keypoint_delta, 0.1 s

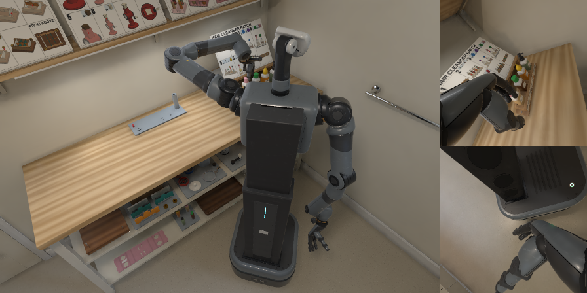R 429 1430 610, 16 46 -87, -44 82 36, 96, tips 17 -13 122, 29 106 123, 6 107 125, -18 107 121. L 111 773 1339, 0 100 0, -26 0 -97, 42, tips 17 -17 124, 26 -75 125, 6 -76 124, -13 -40 66. Base. Camera 1896, -5 70 71, 100 8 0

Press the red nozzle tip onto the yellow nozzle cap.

R500500500t500500500 L501500500500500496502500504t500500500i500500500m500500500r500500500 B500500541
